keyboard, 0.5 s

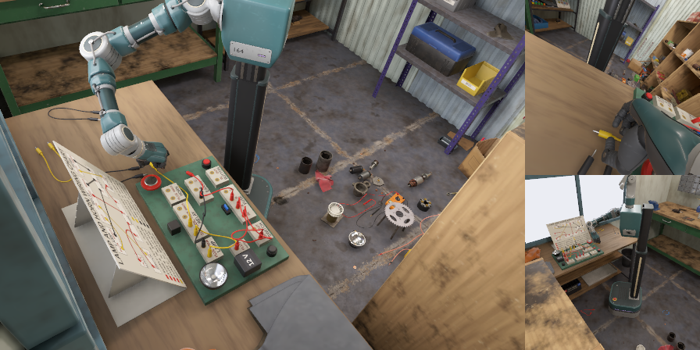R -234 988 894, -9 99 14, 86 0 51, 9, tips 18 30 107, 18 64 108, 6 43 74, -10 40 66, -21 39 60. Base. Camera 1791, 10 74 67, 99 -14 0

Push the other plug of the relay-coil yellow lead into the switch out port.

> a1 f12 s1 k1
